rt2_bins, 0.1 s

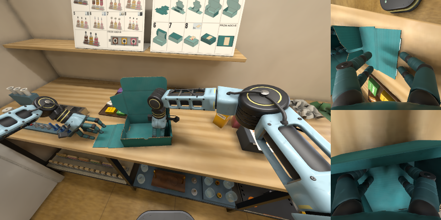R 476 28 17, 0 0 -100, -99 12 0, 58, tips 18 -37 131, 19 37 131, -19 37 131, -19 -37 131. L 467 344 36, 3 -61 -79, -4 79 -61, 58, tips 19 37 131, 19 -37 131, -19 -37 131, -19 37 131. Base. Head 0 43. Camera 131 0 498, 73 0 -68, 0 -100 0

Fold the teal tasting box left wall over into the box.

0 128 128 128 128 128 128 119 128 128 128 128 128 128 128 128 128 128 128 128 128 125 128 128 128 128 122 128 128 128 128 128 128 128 128 128 128 128 128 128 128 128 128 128
